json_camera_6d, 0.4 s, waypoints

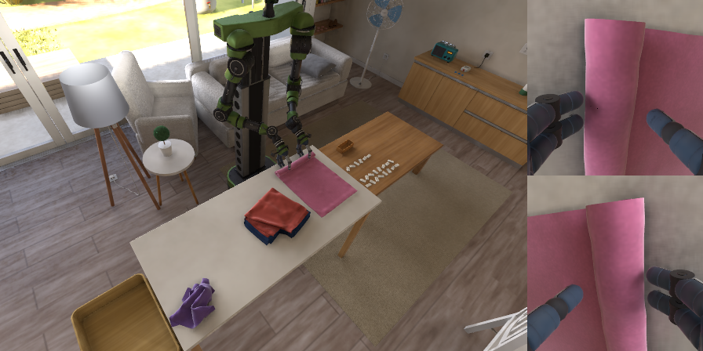R 143 -60 1823, 21 86 46, -56 -28 78, 56, tips 0 -37 146, 12 35 146, -12 36 146. L 283 -138 1903, 22 86 47, 59 27 -76, 55, tips 0 37 146, 12 -36 147, -12 -35 147. Base. Camera 2140, 5 -66 -75
{"right": {"position": [0.143, -0.060, 1.823], "rotation": [-0.800, 0.422, -0.427, -0.563, -0.279, 0.778], "gripper": 0.056, "thumb": [0.000, -0.037, 0.146], "index": [0.012, 0.035, 0.146], "middle": [-0.012, 0.036, 0.146]}, "left": {"position": [0.283, -0.138, 1.903], "rotation": [0.779, -0.441, 0.446, 0.589, 0.269, -0.762], "gripper": 0.055, "thumb": [0.000, 0.037, 0.146], "index": [0.012, -0.036, 0.147], "middle": [-0.012, -0.035, 0.147]}, "base": [0.000, 0.000, 0.000]}

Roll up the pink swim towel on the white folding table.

{"right": {"position": [0.145, -0.052, 1.830], "rotation": [-0.801, 0.423, -0.423, -0.560, -0.280, 0.780], "gripper": 0.056, "thumb": [0.000, -0.037, 0.145], "index": [0.012, 0.036, 0.146], "middle": [-0.012, 0.036, 0.146]}, "left": {"position": [0.284, -0.130, 1.911], "rotation": [0.779, -0.441, 0.446, 0.589, 0.269, -0.762], "gripper": 0.056, "thumb": [0.000, 0.037, 0.146], "index": [0.012, -0.036, 0.147], "middle": [-0.012, -0.036, 0.147]}, "base": [0.000, 0.000, 0.000]}
